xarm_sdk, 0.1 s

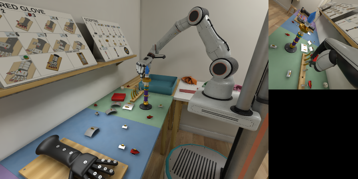R 614 15 960, 8 16 -98, 10 98 17, 0, tips 22 51 176, 24 80 177, 9 64 89, -15 61 79, -31 60 72. Base. Camera 46 914 1281, 55 -75 -37, -81 -59 0
arm.set_servo_cartesian([613.8, 14.7, 960.4, 170.3, 3.9, 173.7])
arm.set_gripper_position(0)
arm.move_thumb(22.5, 51.5, 175.8)
arm.move_index(23.5, 79.8, 177.1)
arm.move_middle(9.4, 63.5, 89.1)
arm.move_ring(-14.5, 61.3, 79.0)
arm.move_little(-31.1, 59.8, 72.1)
base.move(0.0, 0.0, 0.0)

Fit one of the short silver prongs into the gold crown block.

arm.set_servo_cartesian([636.3, -17.4, 925.2, 170.9, 2.4, 177.2])
arm.move_thumb(22.0, 51.9, 175.6)
arm.move_index(23.2, 79.2, 177.9)
arm.move_middle(9.4, 63.5, 88.9)
arm.move_ring(-14.6, 61.4, 78.8)
arm.move_little(-30.7, 59.7, 72.1)
base.move(-0.1, 0.1, 0.0)
